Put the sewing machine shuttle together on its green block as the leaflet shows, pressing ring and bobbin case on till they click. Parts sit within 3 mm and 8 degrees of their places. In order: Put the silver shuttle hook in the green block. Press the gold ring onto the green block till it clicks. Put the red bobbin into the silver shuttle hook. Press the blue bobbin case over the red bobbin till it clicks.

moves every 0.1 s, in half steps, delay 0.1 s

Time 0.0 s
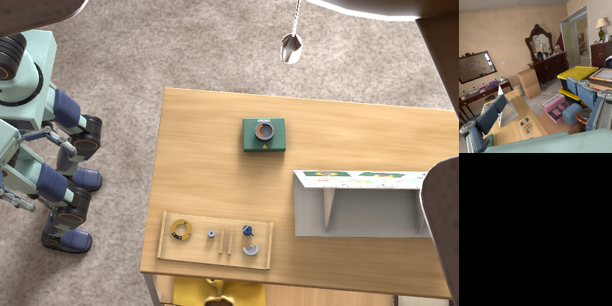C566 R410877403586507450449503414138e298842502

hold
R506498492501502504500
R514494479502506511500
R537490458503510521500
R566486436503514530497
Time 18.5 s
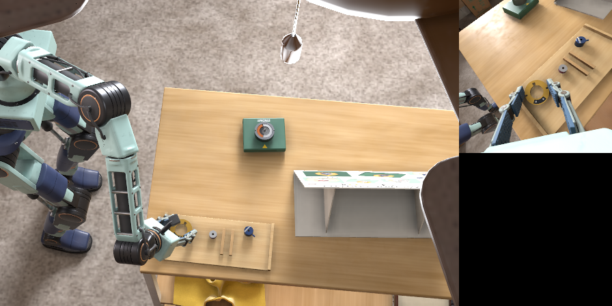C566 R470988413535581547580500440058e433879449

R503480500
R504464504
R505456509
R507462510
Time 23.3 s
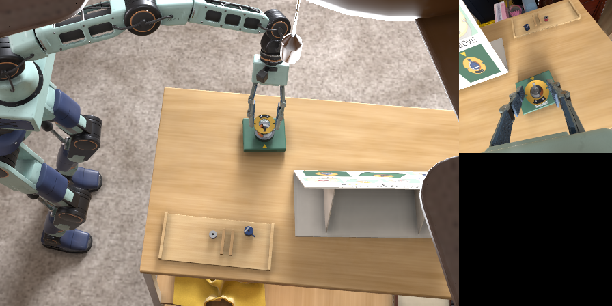C566 R528975486494581441400500510058e449894520

R502510487
R502508493
R500508497
hold
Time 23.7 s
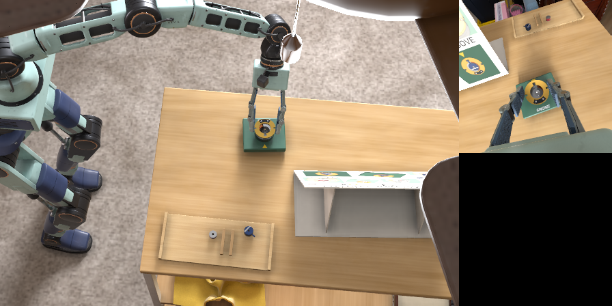C566 R529976483494581441400500509058e449895519

hold
hold
R501500501499500499500
R501502501
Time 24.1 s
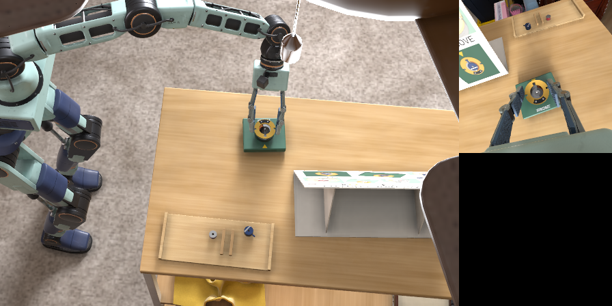C566 R529977483495581441400500509058e449895519

R499504501
R500506500
R500506500
R500506500
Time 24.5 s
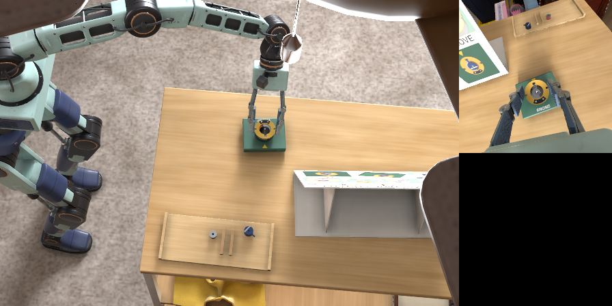C566 R529978484495580441400500509058e449895520

hold
hold
hold
R500504500
R500506500
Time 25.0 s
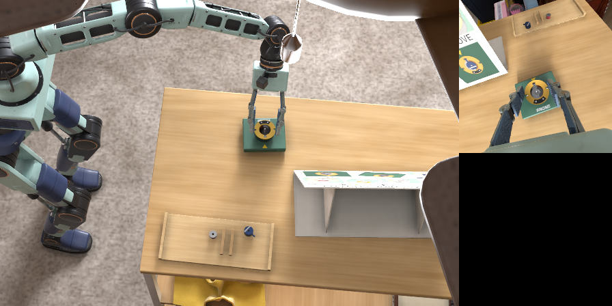C566 R529979484495580441400500509058e449896519

R500508500
R500508500
hold
R500508500501500499500
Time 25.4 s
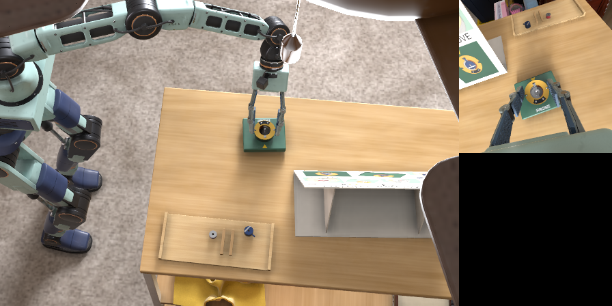C566 R529979484494580441400500509058e449897519

hold
hold
R500504500
R500502500
R500500500
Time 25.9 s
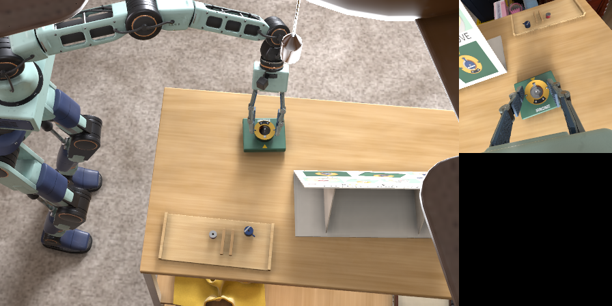C566 R529979484494580441400500509058e449896519

R500498500
hold
hold
hold
R500502500500500497514
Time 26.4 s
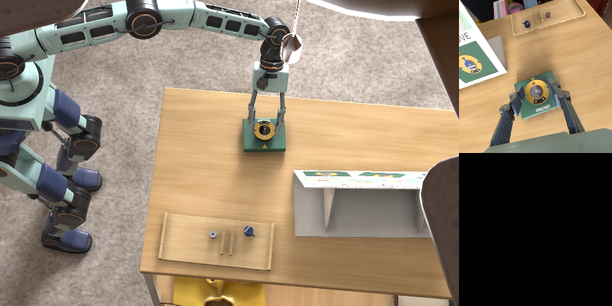C566 R529979484494581441400500509058e449896519

R500502500500500497511
hold
hold
hold
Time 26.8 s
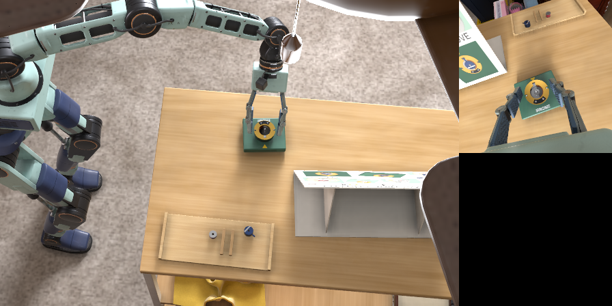C566 R529979484495581441400501509069e449895520

hold
R500486500
R499472496
R490452480500494500500
R478442461500488500503
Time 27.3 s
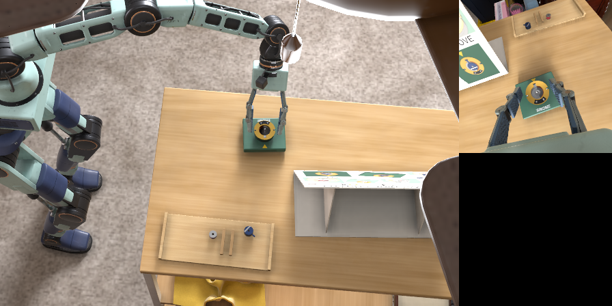C566 R528975483496581441400501508069e447888520

R464458443500478500503e468394513
R458484430499470501500
R451498420499464501494
R445502407500458500500
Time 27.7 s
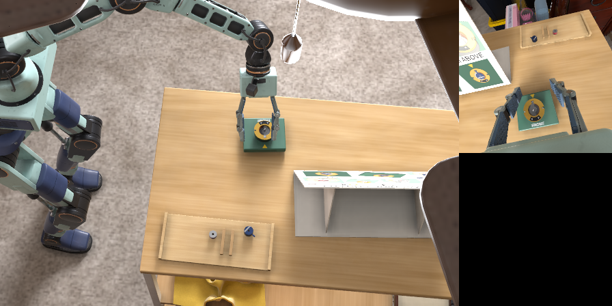C566 R520968469507580441401501489071e439865521

R439504401501454501500
R438504400500452503500
R440504403499454501500
R440506403500454500500
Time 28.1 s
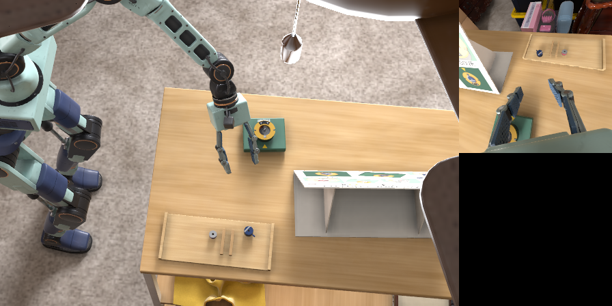C566 R507969448527581447411500455066e432851512

R439506401501454501503
R438504400501454501500
R445508407500462500500
R454518415500478500494
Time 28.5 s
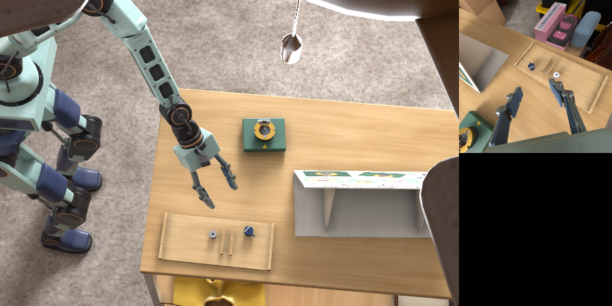C566 R494970426542581459431500427069e429845496

R468528429500490500500
R486534453e519528461
R500530476e519528480
R503522489
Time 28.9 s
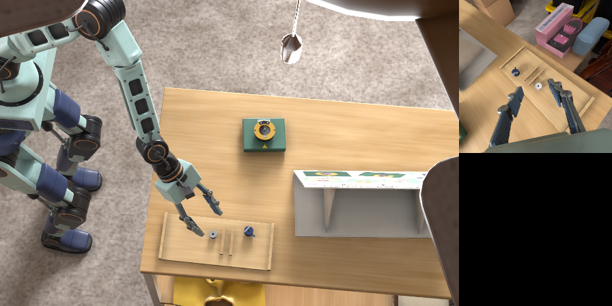C566 R488976413546581463437500422064e432851486

R503510494
hold
R500500500
hold
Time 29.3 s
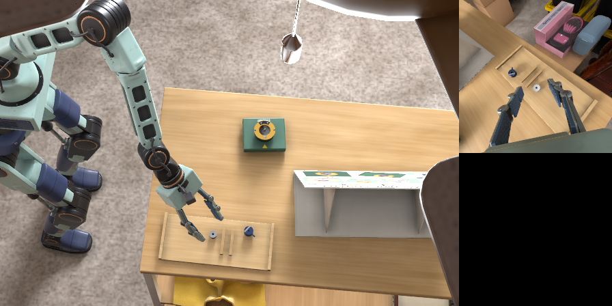C566 R489978412546581463437500422064e434852486

hold
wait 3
R504510496500500500478
R510520493500500500464
R515528489
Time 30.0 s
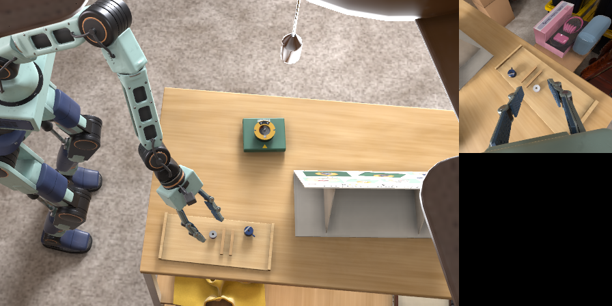C566 R490981411545581463437500422053e435854486

R515532489
R509528492
R504518496
hold
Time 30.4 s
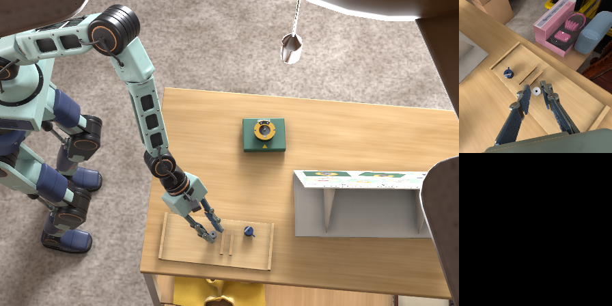C566 R492986410545581463437500423028e439860485

R501502501
hold
hold
R500498497
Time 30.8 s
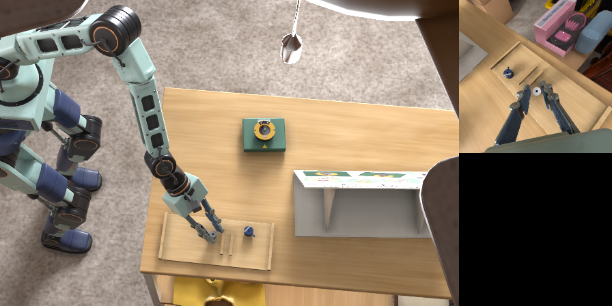C566 R492987410546581463437500422028e439860485

hold
hold
hold
R500500500500500500490
hold
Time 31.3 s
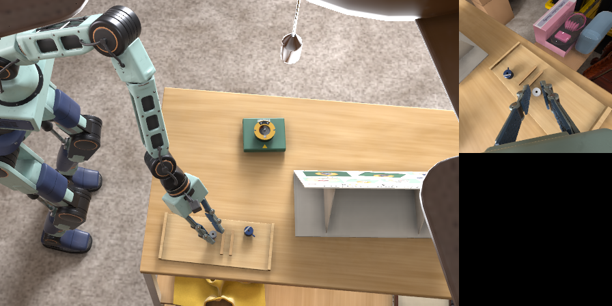C566 R492986409546581463437500422027e439860485

hold
hold
hold
hold
R500490500
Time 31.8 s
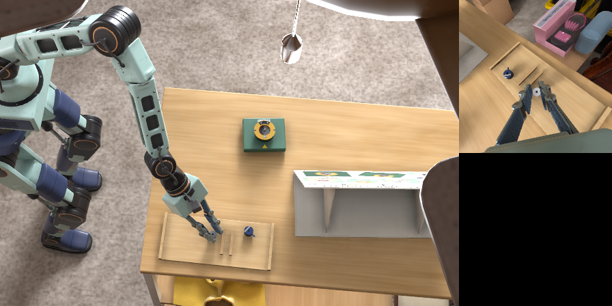C566 R492986409546581463437500422019e439860485

R500478500
R501464504
R504456510
R505464512
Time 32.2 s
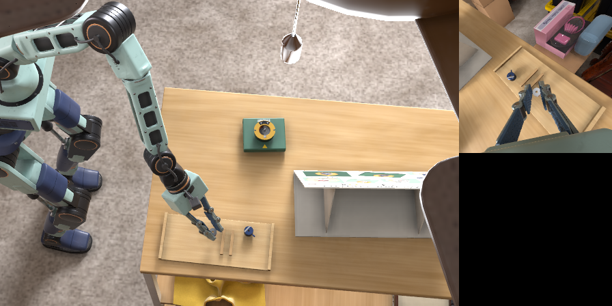C566 R493979410546581463437500422019e434854484

R505480509
R503492506
hold
hold
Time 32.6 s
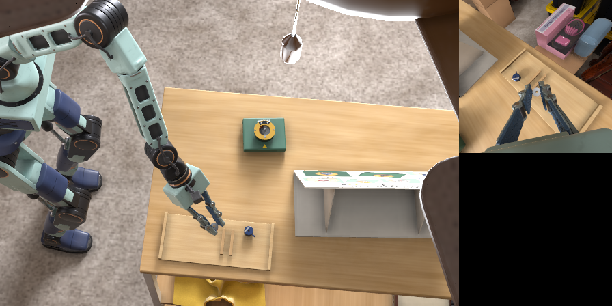C566 R493976412546581463437500423019e432851484

hold
R505496512
R512488525
R521474549
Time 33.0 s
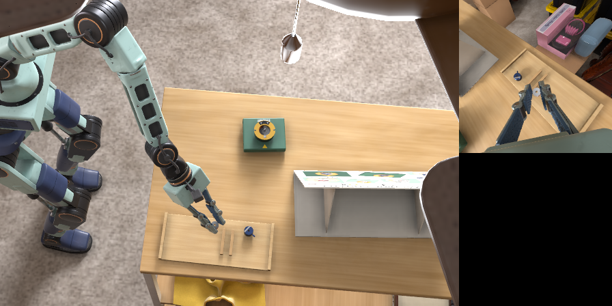C566 R494975414546581463437500422019e432850486

R530464571
R539464589
R542470599
R544482604
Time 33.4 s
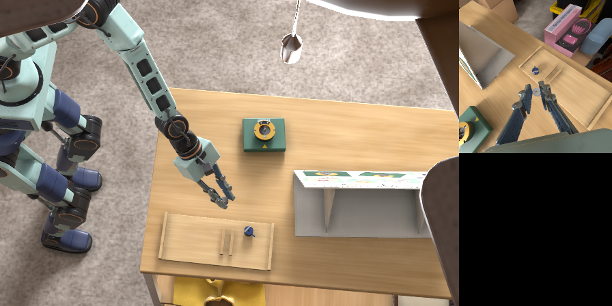C566 R502968433546581463437500422019e428844496

R545492608
R545498608
R546500607
R546500610
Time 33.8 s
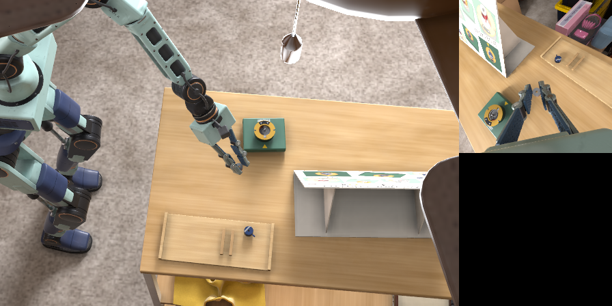C566 R512967457545581463437500422019e428845509

R545500605
R544504601
R539510592
R529516573501498499500
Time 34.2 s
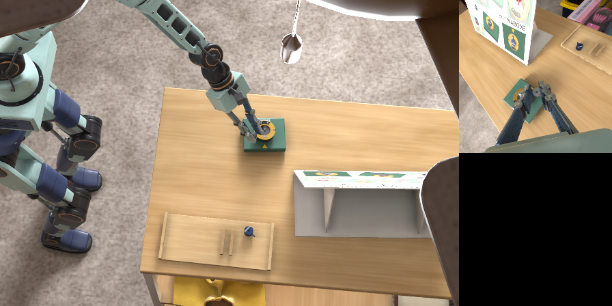C566 R521968479545581462437499423019e429849518

R521522549
R513520529
R508512514
R501504504
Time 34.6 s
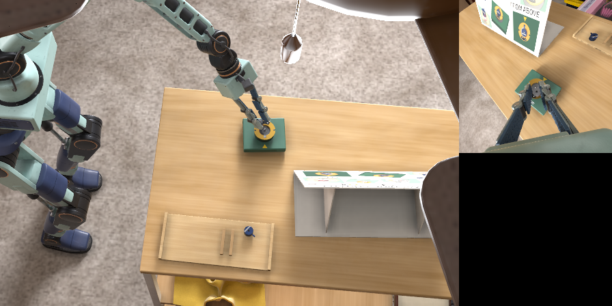C566 R525971486546581463437500422019e431853522

hold
hold
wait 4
R506502497
R512502492
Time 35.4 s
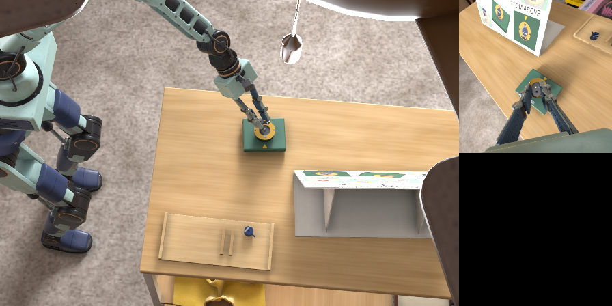C566 R525972486546581463437500422019e431853522

R513504488501502501500
R513506488
R510506491
R509506495
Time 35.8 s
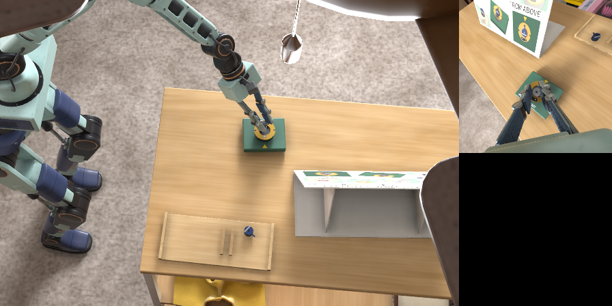C566 R527973484545581463437500423019e433855518

R504506499
R501504499
R500502500
hold
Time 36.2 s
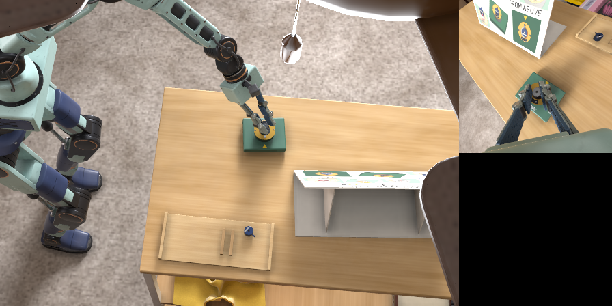C566 R528974483545581463437500423019e434856518

hold
hold
R500502500497500500500
hold
R500504500
